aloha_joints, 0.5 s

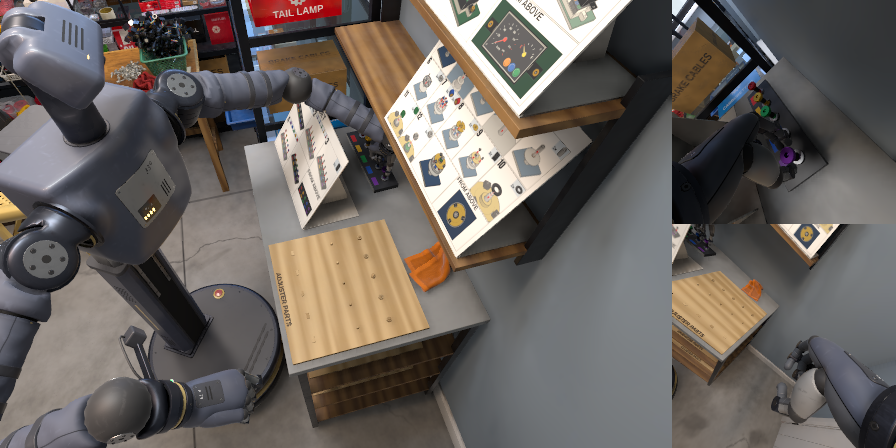R joints 37 77 -19 122 92 -74 -2, 442 -301 351, 0 0 -100, 76 65 0, 11, tips 17 28 107, 17 66 108, 6 43 74, -10 40 66, -21 39 60. L joints 59 55 -78 59 58 -87 128, 514 561 69, 7 -12 -99, 49 -86 14, 27, tips 15 -25 124, 24 -67 126, 6 -68 126, -10 -40 66, -21 -39 60. Torso joints 789. Base. Camera 661 -401 1082, -19 55 -81, 95 31 -1
[1.030, 0.962, -1.354, 1.027, 1.011, -1.513, 2.235, 0.28, 0.015, -0.025, 0.124, 0.024, -0.067, 0.126, 0.006, -0.068, 0.126, -0.010, -0.040, 0.066, -0.021, -0.039, 0.060, 0.639, 1.342, -0.330, 2.133, 1.608, -1.293, -0.029, 0.12, 0.017, 0.028, 0.107, 0.017, 0.066, 0.108, 0.006, 0.043, 0.074, -0.010, 0.040, 0.066, -0.021, 0.039, 0.060, 0.789, 0.000, 0.000, 0.000]

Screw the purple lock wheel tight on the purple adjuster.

[0.994, 1.173, -1.442, 1.322, 0.886, -1.074, 1.593, 0.05, 0.016, -0.042, 0.120, 0.022, -0.057, 0.123, 0.006, -0.059, 0.123, -0.010, -0.040, 0.063, -0.020, -0.039, 0.057, 0.635, 1.343, -0.331, 2.132, 1.607, -1.290, -0.031, 0.12, 0.017, 0.028, 0.107, 0.017, 0.066, 0.108, 0.006, 0.043, 0.073, -0.010, 0.040, 0.066, -0.021, 0.039, 0.059, 0.789, 0.000, 0.000, 0.000]
